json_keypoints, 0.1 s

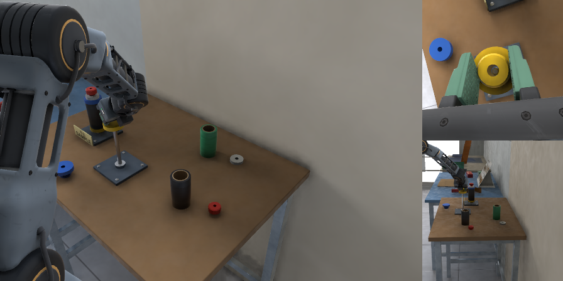R 550 299 191, 25 69 -68, 94 -34 0, 35. Base. Camera -12 -326 662, 72 39 -57, 49 -87 3
{"arm": {"points": [519.9, 216.4, 272.9, 523.6, 308.5, 191.1, 575.7, 289.7, 191.1]}, "base": [0.0, 0.0, 0.000]}

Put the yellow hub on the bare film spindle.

{"arm": {"points": [518.8, 215.5, 251.7, 527.3, 305.9, 170.0, 570.0, 290.5, 170.0]}}
